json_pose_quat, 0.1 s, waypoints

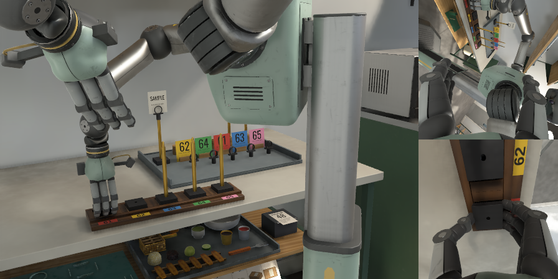R 492 -8 40, 0 1 -100, -66 75 0, 45, tips 0 -32 145, 23 31 146, 0 32 146, -23 32 146. L 206 367 450, 11 -88 -47, 24 -44 87, 126, tips 0 76 145, 23 -74 147, 0 -74 147, -23 -74 147. Base. Camera -145 944 527, 31 -91 -27, -95 -31 -3
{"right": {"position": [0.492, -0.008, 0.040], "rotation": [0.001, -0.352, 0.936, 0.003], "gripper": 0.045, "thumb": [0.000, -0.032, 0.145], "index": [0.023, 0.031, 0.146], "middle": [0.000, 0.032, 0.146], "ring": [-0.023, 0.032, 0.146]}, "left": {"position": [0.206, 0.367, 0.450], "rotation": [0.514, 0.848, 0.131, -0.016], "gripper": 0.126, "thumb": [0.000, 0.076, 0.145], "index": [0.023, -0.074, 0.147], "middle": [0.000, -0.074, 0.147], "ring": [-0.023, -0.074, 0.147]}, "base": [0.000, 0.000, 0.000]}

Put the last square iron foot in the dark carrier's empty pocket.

{"right": {"position": [0.492, -0.008, 0.039], "rotation": [-0.002, -0.357, 0.934, 0.004], "gripper": 0.031, "thumb": [0.000, -0.031, 0.145], "index": [0.023, 0.030, 0.146], "middle": [0.000, 0.032, 0.147], "ring": [-0.023, 0.031, 0.146]}, "left": {"rotation": [0.508, 0.851, 0.133, -0.014]}, "base": [0.000, 0.000, -0.001]}
